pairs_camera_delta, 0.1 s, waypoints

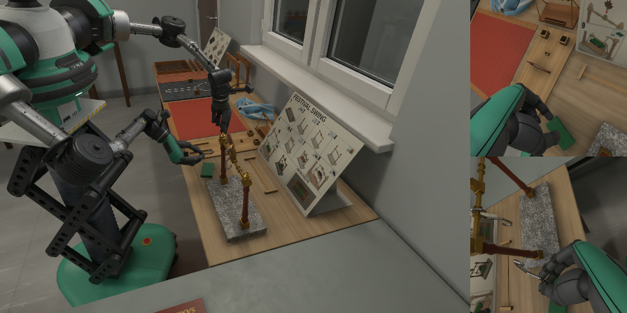R -127 -7 1007, 79 10 61, 11 95 -30, 1, tips 15 38 125, 23 54 126, 6 53 126, -10 42 58, -22 40 53. L -43 -86 1053, -10 98 16, -11 15 -98, 8, tips 15 -30 125, 15 -63 125, 7 -44 74, -10 -40 66, -22 -39 60. Base. Camera 697, 1 -82 -58

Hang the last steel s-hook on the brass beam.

R: position x=-10 y=+9 z=-22 rotation rx=-2.6 ry=+4.0 rz=-6.1 grip=-1 thumb thumb_x=+1 thumb_y=+9 thumb_z=-2 index index_x=+0 index_y=-4 index_z=-2 middle middle_x=-1 middle_y=-4 middle_z=-2 ring ring_x=+0 ring_y=+0 ring_z=+0 little little_x=+0 little_y=+0 little_z=+0 | L: position x=+22 y=-15 z=+23 rotation rx=+2.7 ry=+5.8 rz=+0.9 grip=+1 thumb thumb_x=+0 thumb_y=+0 thumb_z=-1 index index_x=+0 index_y=-1 index_z=+0 middle middle_x=+0 middle_y=+0 middle_z=+0 ring ring_x=+0 ring_y=+0 ring_z=+0 little little_x=+0 little_y=+0 little_z=+0 | base forward=+0 left=+1 turn_left=+0.0
